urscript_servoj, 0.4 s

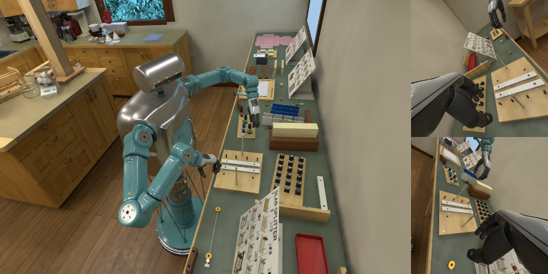R joints 41 60 -23 144 77 -83 17, 337 -188 1101, 0 1 -100, 65 76 1, 34, tips 15 22 125, 21 71 126, 4 72 125. L joints 79 64 -66 113 96 -65 -14, 448 224 1101, 0 0 -100, -50 86 0, 39, tips 15 -20 125, 21 -73 126, 4 -73 125. Torso joints 373. Base. Camera 637 -838 1893, -32 70 -63, 93 34 -9
servoj([0.7167, 1.0451, -0.4021, 2.5118, 1.3499, -1.4572, 0.3011]) # right
rq_move(164) # right
set_thumb([0.015, 0.022, 0.125]) # right
set_index([0.021, 0.071, 0.126]) # right
set_middle([0.004, 0.072, 0.125]) # right
servoj([1.3769, 1.1192, -1.1553, 1.9681, 1.6710, -1.1427, -0.2393]) # left
rq_move(152) # left
set_thumb([0.015, -0.020, 0.125]) # left
set_index([0.021, -0.073, 0.126]) # left
set_middle([0.004, -0.073, 0.125]) # left
set_torso([0.373])
set_base([0.000, 0.000, 0.0000])

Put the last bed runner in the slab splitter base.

servoj([0.7141, 1.0479, -0.3990, 2.5146, 1.3519, -1.4555, 0.3018]) # right
rq_move(163) # right
servoj([1.3779, 1.1210, -1.1552, 1.9726, 1.6695, -1.1431, -0.2359]) # left
rq_move(151) # left
set_base([0.023, -0.047, -0.2089])
